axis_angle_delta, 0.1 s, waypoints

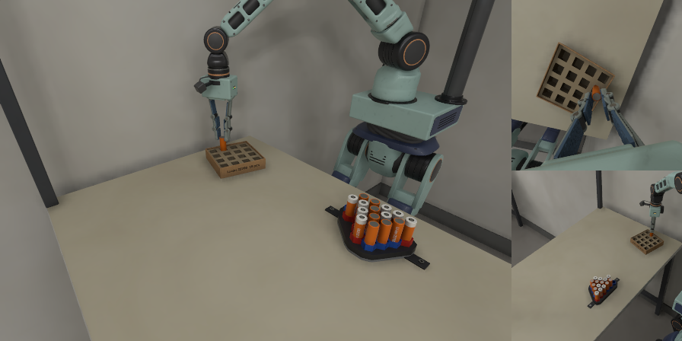R 503 -296 88, 0 -1 -100, 52 -85 0, 20. Base. Camera 978 472 462, -54 -68 -50, -78 62 0

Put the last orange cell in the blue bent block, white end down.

position: 0.0 0.0 1.2; rotation: -0.98 0.17 -0.06 0.2; gripper: 1.1
base: -0.1 0.0 0.0
